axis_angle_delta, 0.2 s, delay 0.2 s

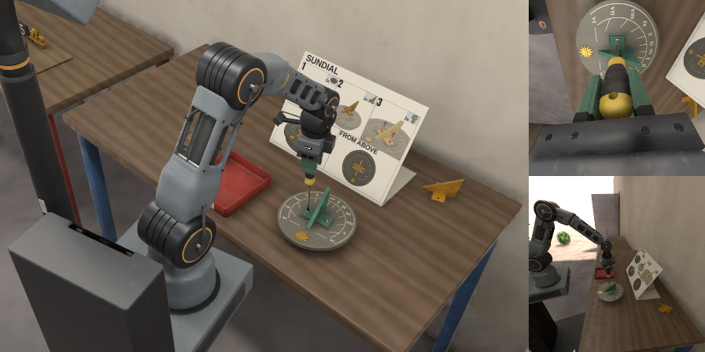R 481 -99 1056, 0 0 -100, 99 10 0, 31. Base. Camera -531 -476 1982, 66 33 -67, 47 -88 3

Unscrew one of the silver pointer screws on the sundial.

position: -0.3 -0.1 -0.2; rotation: 0.00 0.00 1.00 54.3; gripper: 0.1
base: 0.0 0.0 0.0
